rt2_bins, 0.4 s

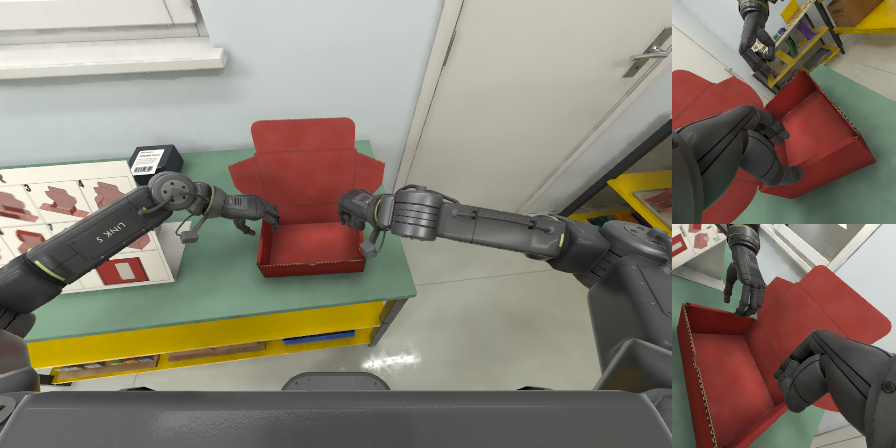R 451 -19 915, 18 18 -97, 74 62 25, 0, tips 17 37 67, 14 40 104, 5 37 63, -8 34 56, -19 32 50. L 461 173 871, 9 -15 -99, -21 96 -16, 40, tips 13 -13 104, 18 -65 105, 3 -65 106, -10 -66 102, -23 -67 92. Base. Head 0 54. Camera 126 1 1362, 58 0 -81, 0 -100 0

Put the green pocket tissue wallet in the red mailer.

0 129 102 130 131 129 117 255 128 128 128 128 128 128 128 128 128 128 128 128 128 128 128 131 124 136 80 133 150 128 128 128 128 128 128 128 128 128 128 128 128 128 128 128 128 128 128 128 128 128
